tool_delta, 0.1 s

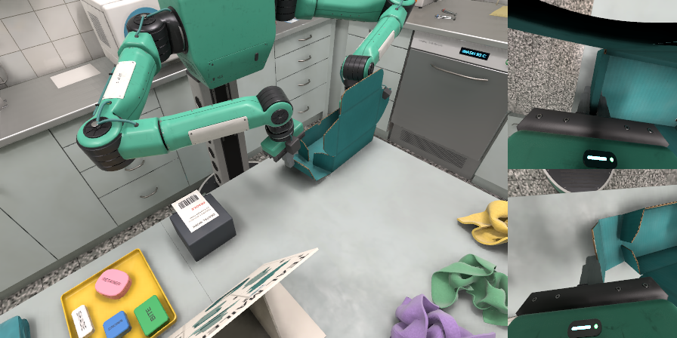R 47 549 601, 17 97 15, 74 -23 64, 0. L 285 604 815, 7 100 -6, -75 1 -66, 9. Camera 625, -7 68 73, 100 10 0

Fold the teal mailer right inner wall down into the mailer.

R500516497500500500500 L500501504502499500495
